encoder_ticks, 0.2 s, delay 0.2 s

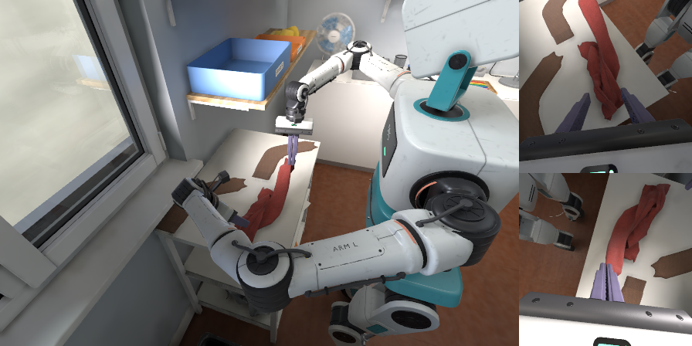R joints 102 52 -108 113 -78 70 -41, 409 -174 931, -3 20 -98, 99 15 0, 2. L joints 81 33 -92 68 -63 75 -83, 519 109 885, -20 -49 -85, -93 37 0, 70. Torso joints 375. Base. Camera 254 578 1545, 27 -70 -66, -94 -34 -2
3210,2637,822,3339,1158,2849,1587,2,2964,2420,1007,2821,1334,2902,1103,70,375,0,0,2048

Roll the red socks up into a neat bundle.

3249,2663,846,3355,1190,2900,1582,5,2985,2422,987,2877,1298,2864,1202,60,375,0,0,2048
